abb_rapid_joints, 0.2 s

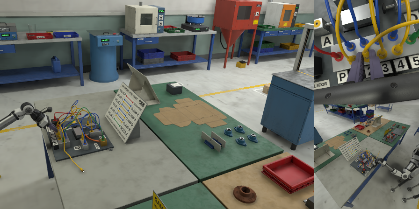R joints -100 48 68 102 -57 -75 10, 682 408 90, 64 5 -77, 8 -100 0, 12. Torso joints 685. Base. Camera 686 -1203 1003, 36 83 -43, 93 -37 5
MoveAbsJ [-100.5,48.3,68.3,102.1,-56.8,-75.0,10.4], vmax, fine, tool0;
g_MoveTo 12.4;
Set_torso [684.7];
Set_base [0.0,0.0,0.0];

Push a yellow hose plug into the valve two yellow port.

MoveAbsJ [-100.6,48.2,68.3,101.7,-56.8,-74.7,10.9], vmax, fine, tool0;
g_MoveTo 0.5;
Set_base [0.1,0.0,0.0];
